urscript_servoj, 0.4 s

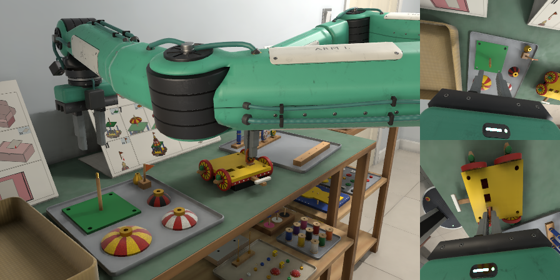R joints 92 15 -104 88 -87 76 0, 594 4 76, 0 0 -100, 95 -31 0, 7. L joints 86 34 -76 54 80 -97 8, 769 358 169, 0 0 -100, -19 -98 0, 30. Torso joints 620. Base. Camera 129 815 436, 56 -76 -33, -81 -59 0
servoj([1.6116, 0.2627, -1.8161, 1.5364, -1.5244, 1.3310, 0.0084]) # right
rq_move(239) # right
servoj([1.4927, 0.5973, -1.3248, 0.9512, 1.3967, -1.6973, 0.1430]) # left
rq_move(185) # left
set_torso([0.620])
set_base([0.000, 0.000, 0.0000])

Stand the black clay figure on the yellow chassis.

servoj([1.6109, 0.2631, -1.8170, 1.5381, -1.5250, 1.3310, 0.0098]) # right
rq_move(200) # right
set_base([0.000, 0.000, -0.0002])
